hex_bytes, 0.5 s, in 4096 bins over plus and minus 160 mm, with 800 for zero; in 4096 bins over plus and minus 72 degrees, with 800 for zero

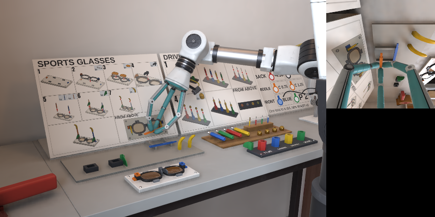R -26 315 995, -44 86 -26, 7 -25 -97, 6, tips 0 -9 199, 8 5 199, -9 5 198. Camera 369, 0 24 97, 100 0 0

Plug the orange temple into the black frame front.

7CD9AE8627E77CD526FFF8008008007F18128018347E97E4
